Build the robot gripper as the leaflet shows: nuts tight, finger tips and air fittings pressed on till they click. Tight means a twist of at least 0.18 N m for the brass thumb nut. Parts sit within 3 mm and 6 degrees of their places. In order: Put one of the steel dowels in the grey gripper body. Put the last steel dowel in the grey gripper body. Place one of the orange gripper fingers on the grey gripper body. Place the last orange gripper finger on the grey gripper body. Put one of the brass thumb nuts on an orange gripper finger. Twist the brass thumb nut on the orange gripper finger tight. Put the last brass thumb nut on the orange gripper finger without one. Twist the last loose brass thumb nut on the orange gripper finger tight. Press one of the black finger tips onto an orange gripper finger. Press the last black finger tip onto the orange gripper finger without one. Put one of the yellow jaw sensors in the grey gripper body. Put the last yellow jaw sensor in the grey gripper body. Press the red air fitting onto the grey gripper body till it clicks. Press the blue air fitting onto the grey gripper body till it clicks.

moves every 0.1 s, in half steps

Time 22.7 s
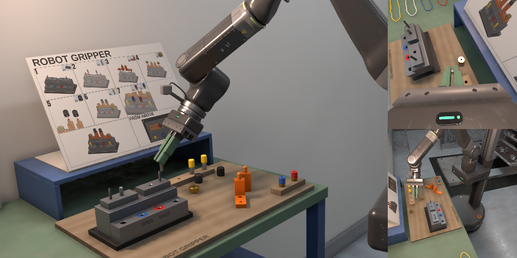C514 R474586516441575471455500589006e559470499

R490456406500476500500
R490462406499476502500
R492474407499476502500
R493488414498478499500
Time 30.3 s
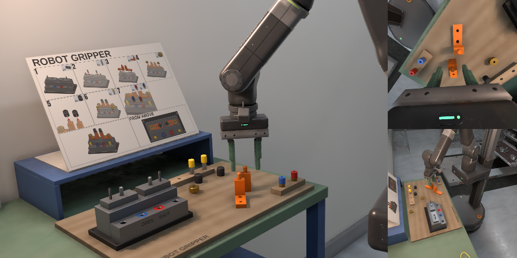C514 R527597519500600500400500501048e568461488

R502534501
R503528499
R503518499
R503508499
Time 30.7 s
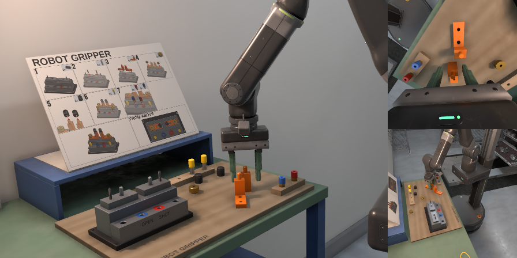C514 R527603519500600500400500502048e563464490

R503504499
hold
hold
R502498501500500500460
R502498501500500500460
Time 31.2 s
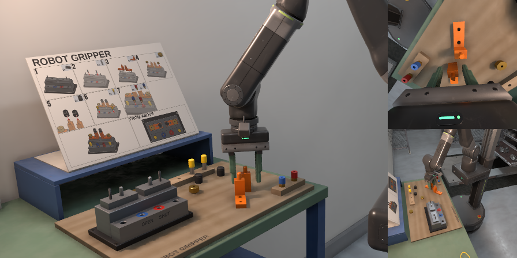C514 R527604519500600500400500502048e562465490

R503498499500500500460
R503498499502500501460
R503498499500500500475
hold
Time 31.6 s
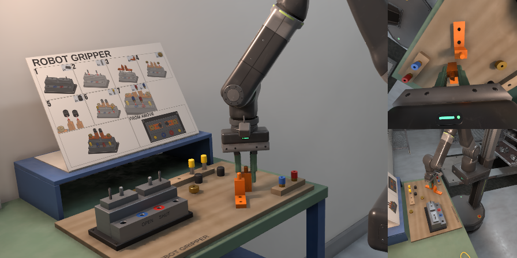C514 R527604519500600500400500501023e562465490

hold
hold
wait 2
R501482498
R499464497502502501500
